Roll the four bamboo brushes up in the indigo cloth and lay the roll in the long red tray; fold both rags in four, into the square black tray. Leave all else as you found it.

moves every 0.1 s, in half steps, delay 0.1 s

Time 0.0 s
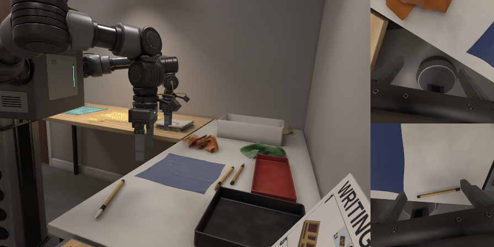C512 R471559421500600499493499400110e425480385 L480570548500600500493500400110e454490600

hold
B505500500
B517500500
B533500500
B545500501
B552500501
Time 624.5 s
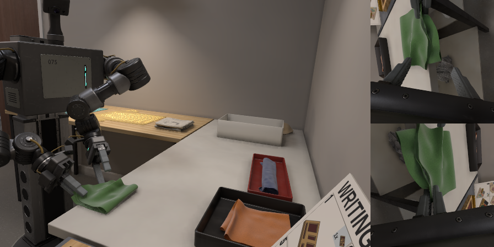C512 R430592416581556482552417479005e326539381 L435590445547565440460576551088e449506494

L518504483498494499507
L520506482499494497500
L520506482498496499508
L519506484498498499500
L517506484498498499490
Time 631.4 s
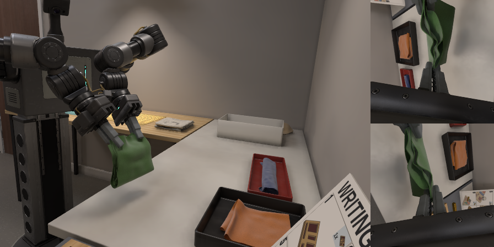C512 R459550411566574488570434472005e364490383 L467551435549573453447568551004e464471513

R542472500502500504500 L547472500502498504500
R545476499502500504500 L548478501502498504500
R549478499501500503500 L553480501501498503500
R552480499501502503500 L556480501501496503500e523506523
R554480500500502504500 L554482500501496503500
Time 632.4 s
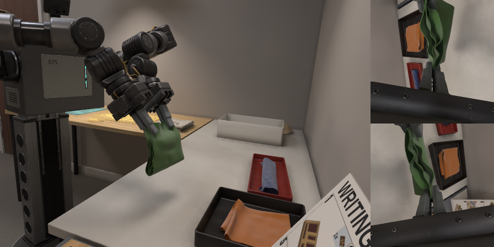C512 R480542411562578489573438470005e381484393 L488543436547577456442564551004e472471522

hold
hold
hold
R497498501
hold
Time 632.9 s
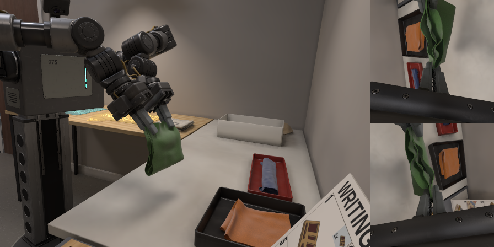C512 R479542411562578489573438470005e380484393 L488543436547577457442564550004e472471522

hold
hold
hold
hold
hold
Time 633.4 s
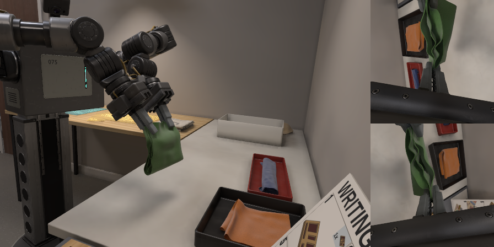C512 R479542411562578489573438470005e380484393 L488543436547577457442564550004e472471522

hold
hold
hold
hold
hold
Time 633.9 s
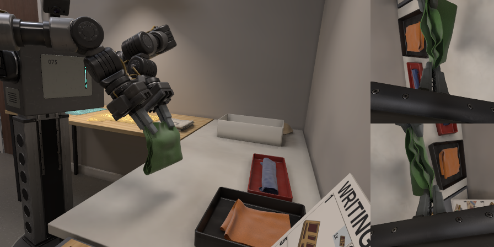C512 R479542411562578489573438470005e380484393 L488543436547577457442564550004e472471522

hold
hold
B503500500
B512500500
B525500500
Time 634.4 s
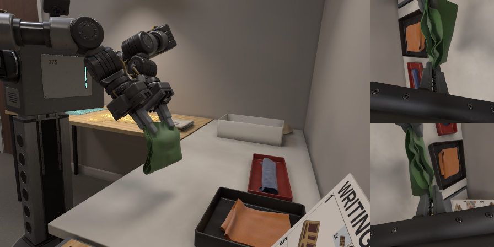C512 R480541410562577489572437470005e382484392 L489542435547576456442564550004e474471521

B539500500
B550500499
B558500499
R503502499502500501500 B560500499
R500498500 B558500500
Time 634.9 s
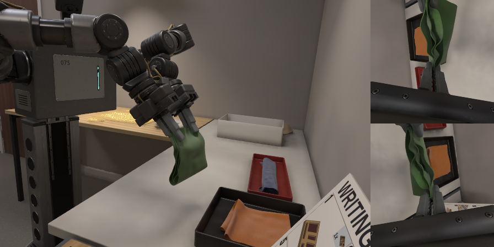C512 R502542394562578489573438470005e403484377 L512543419547577457442564551004e495471505

B554500499
B547500499
B535500499
B521500500
hold
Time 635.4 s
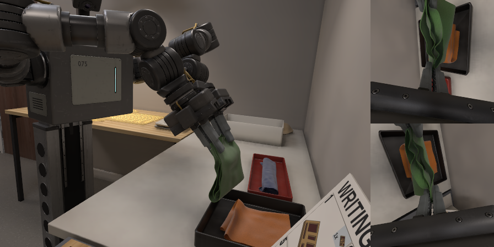C512 R521543381561578489573439469005e421484365 L530544406547577457442564551004e513471493

hold
hold
hold
hold
hold
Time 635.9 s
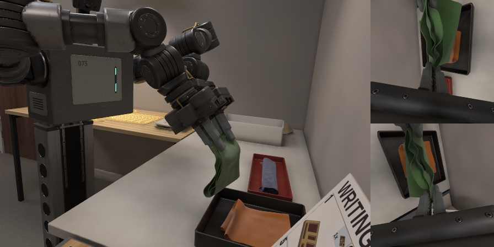C512 R520542381562578489572438470005e421484364 L529543406547577456442564551004e513471493

hold
hold
hold
hold
hold
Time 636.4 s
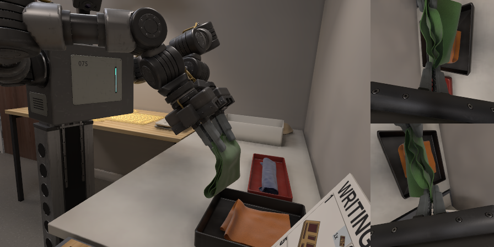C512 R520542381562578489572438470005e421484364 L529543406547577456442564551004e513471492

hold
hold
hold
hold
R511502497 L511502497
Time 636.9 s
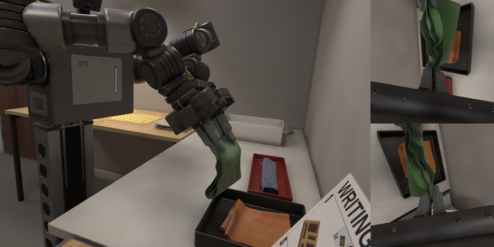C512 R520542381562578489572438470005e421484364 L529543406547577456442564551004e513471493

R522502495499500497500 L521502496499500497500
R532504494498500496500 L529502494498500496500
R536504491496500495500 L532502494498500496500
R540502492497500493500 L537502492499500495500
R545502492 L540502492497500493500
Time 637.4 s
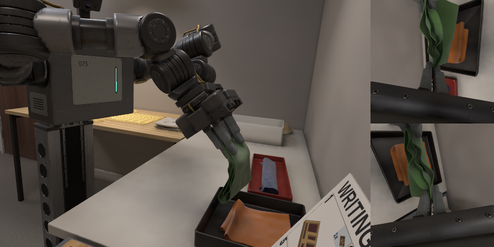C512 R528542379564576488570435471005e425486367 L536543405549575456444566550004e514473493

R547502491499500495500 L542502493497500493500
R547502491497500493500 L544504494499500495500
R547504491495500492500 L544502494497500493500
R546504490497500493500 L540502492497500493500
R542506488497500493500 L538504490497500493500
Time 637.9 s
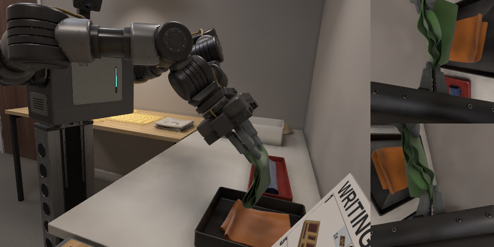C512 R540543377568572487567431473005e433489373 L547544402553571454448571549004e516477493

R539506489497500493500 L537506489497500493500
R535506488497500493500 L533506492497500493500
R530504490497500493500 L528504491e499508495
R525508489497500493500 L523508493498500496500e497506493
R522512490 L519510492497500493500
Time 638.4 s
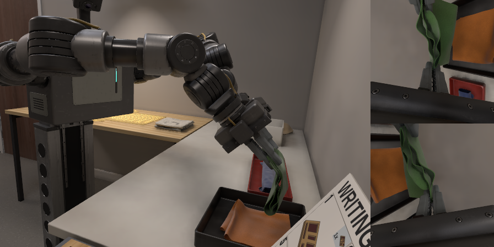C512 R549545374572568485563427474005e438493377 L556546400556568452451574547004e516480492

R522518490498502496500 L517516491497500493500
R524520491497502493500 L519520492499500495500
R521522492497500493500 L519524492499500495500
R519522492497500493500 L519526492497500493500
R516522493 L514526492
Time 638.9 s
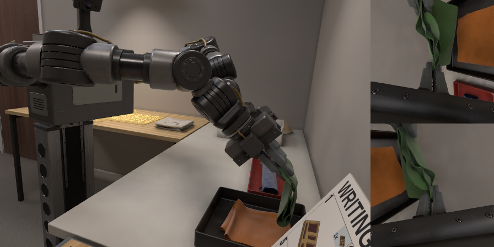C512 R555551372575564484560424476005e441499380 L561552398560563451456577546004e516485490

R513522494498500496500 L512522496498498496500
R512518496498500496500 L511518497
R509514496 L508514498499500497500
R504508498499500497500 L504508498
hold
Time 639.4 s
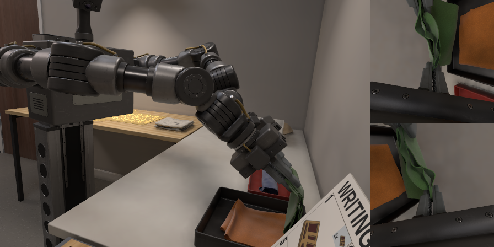C512 R558555371576562483558422477005e443503382 L563556397561562451457579545004e516490489

L499500502498500499500
L499498502
hold
hold
hold
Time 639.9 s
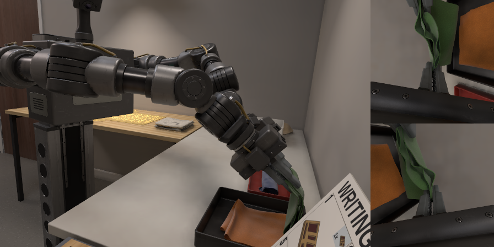C512 R558555371577562483558422477005e442503382 L563556397562561450457579544004e516490489

hold
hold
hold
hold
hold
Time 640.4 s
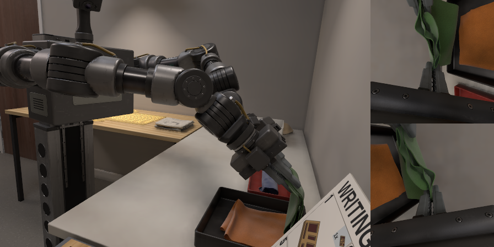C512 R558555371577562483558422477005e442503382 L563556397562561450457579544004e516490489

hold
R499506502 L497508501
R496514502 L496516502
R495522501 L496522502502500501500
R495524501502500501500 L497522501
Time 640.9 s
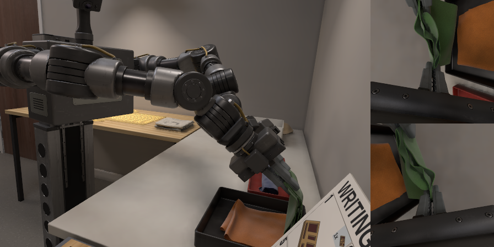C512 R557558371577562483558422477005e442504381 L563559397561561450457579544004e517491489

R493524503e502506501 L496524502e499510497
R493522503501500503500 L496524502501500503500
R490520505501500503500 L493520503
R487518506501500503500 L489516503501500503500
R485516505501500503500 L485514505502500504500
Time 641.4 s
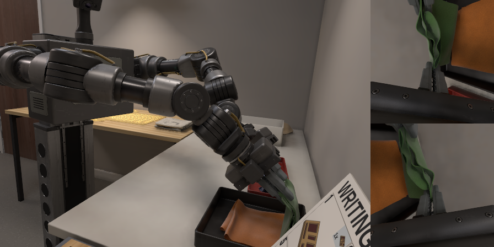C512 R555564372575564483559423476005e441506380 L562565397560563451456578545004e517494488

R482514506502500504500 L484514507502500504500
R480514506501500505500 L483514509501500505500
R480514509501500505500 L483516509501500505500
R479516511501500505500 L483516509501500505500
R480516509503500507500 L483514509501500505500
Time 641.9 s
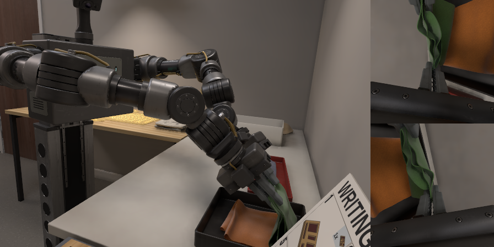C512 R550568374573567484563426475005e439507378 L557569399557566452452575546004e517495489

R481516508503500507500 L484514507504500505500
R480516509 L484516507504500505500
R478518510501500505500 L484516507501500505500
R478518510503500507500 L484516507501500505500
R480516509503500507500 L484518507503500507500
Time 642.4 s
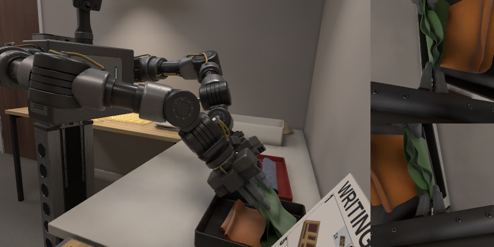C512 R545572376569571486566430473005e437508376 L553573401554570453449571548004e518496490

R480518509503500507500 L484518507503500507500
R481518508503500507500 L484518507501500505500
R485516505501500505500 L485516505501500505500
R488516504501500505500 L488516504501500505500
R487518506501500505500 L489518503503500507500
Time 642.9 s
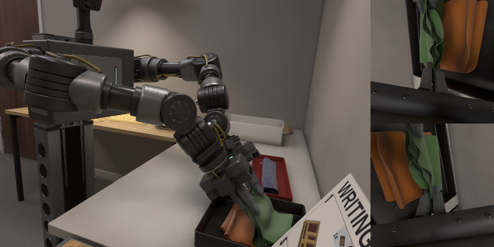C512 R541577378565575487570434472005e436509375 L549578403550574455445568549004e518499490

R487520506504500505500 L491520504
R488520504504500505500 L491520504502500504500e497506493
R488520504501500505500 L492522505501500505500
R490518505501500505500 L493518503501500505500
R492516505 L495514504502500504500
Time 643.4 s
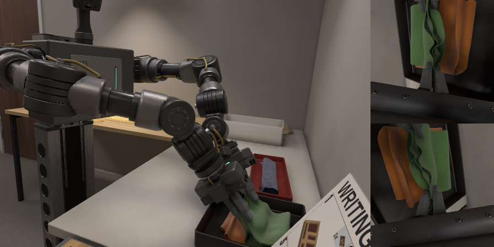C512 R537582379562578489573438470005e435511374 L547583403547577456442564551004e518501490

R495512504501500503500 L495512504502500504500
R497506501501500503500
hold
hold
hold
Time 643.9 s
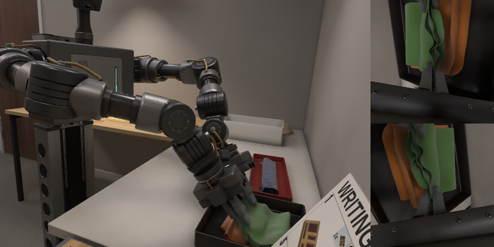C512 R537584379561579489574439470005e436512375 L547585404546578457441563551004e518502489

R497498501 L497498501
R493496503e494492494 L495496501498500499500
R491494504499500497500e490492489 L491494504499500497500
R489494503e490496489 L490494505
R486494503499500497500e490498489 L488494504499500497500
R486494503 L490494505
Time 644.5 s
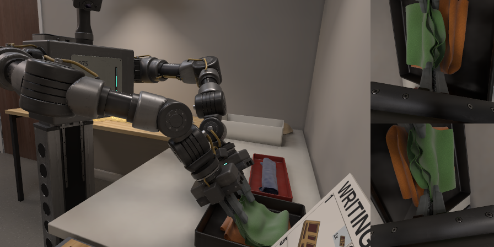C512 R535583380562578489573438470005e433511372 L545584405547577456442564551004e518501490

R488494504 L490494505
R491494504498500499500 L492494505498498499500
R493496503 L493496503
R493496503 L495498501499500497500
R496498502501500498500
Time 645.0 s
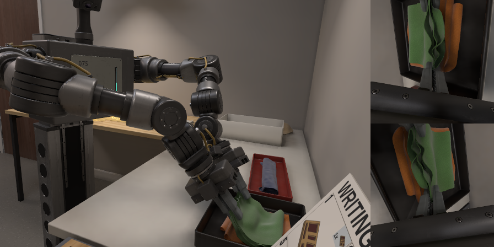C512 R532581381563577488572437471005e431510371 L542582406548576456443565550004e519500491

hold
R500500500500500500500
hold
hold
R502498501500500500515 L500498500500500500515
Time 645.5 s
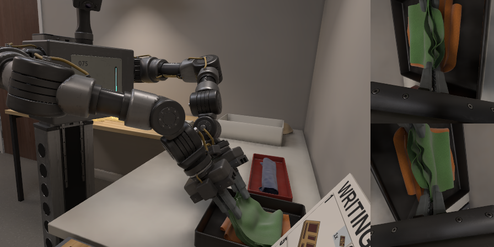C512 R532581381563577488571436471005e431510370 L542582406549575456444566550004e519500491

R503498499500500500509 L502496497500500500511
R505496499 L503496495
R505496499500500500515 L503496495500500500507
R505496499 L504494498
R503494499500500500508 L504494498500500500507
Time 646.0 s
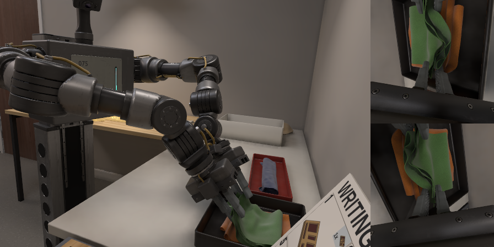C512 R533580381563576488571436471022e432510371 L543582405549575456444566550022e518499490

R498492499 L500492500
R495492501 L495492501
R489490503 L490490505
R485488505500500500503 L488488509500500500503
R482486506 L484486511
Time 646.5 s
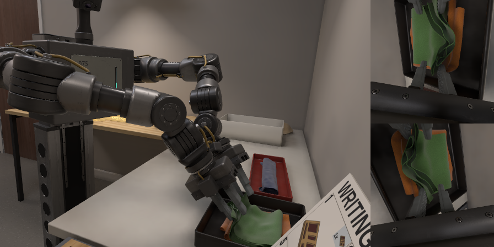C512 R532578381563577488571436471027e430508370 L542580405549575456444566550027e519498491

R478486505 L481488512
R475486506 L480488514e501482503
R475486506500500500503 L480484514500500500503
R475484506 L479484515
R475484506 L481484516
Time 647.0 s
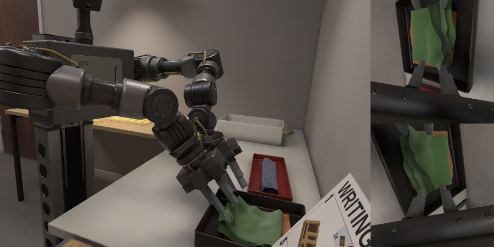C512 R526575383563576488571436471030e426506366 L537576409549575456444566550029e519493492

R477484507 L481482519502500501500
R474484505501500503500 L481482524501498503503
R471482506500500504500 L480480530501498505500
R468480506501502505504e491474492 L478478536503496507500
R466478505500502507500 L479476543505496508500
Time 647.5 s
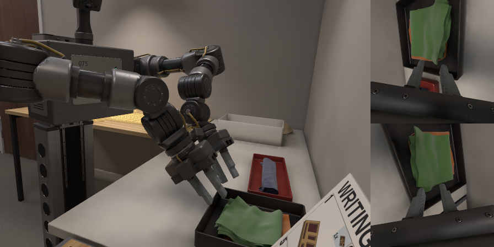C512 R519570384562578488572438471030e422502363 L532571415547577457442564550032e521488496

R465476504501502510505 L478476548506496509500
R464476506501502510500 L479476550505496510500
R463476508501502510500 L480476553507494511504e507466527
R461476507503500511500 L479478555507494511500e505466526
R463476503503500511500 L478476552507494511504
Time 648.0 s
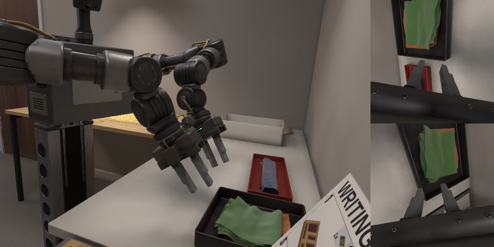C512 R509564386555582488577444469035e420495362 L526565428542583463434556550037e524481503

R466478503501502510500 L481478551507494511500
R468480506501502510504 L483480548507494511500
R474482505501502510500 L485482545505494510500
R476484504501502510505 L485484540505496508503
R480486502500502507500 L488486532506498506500e500476519
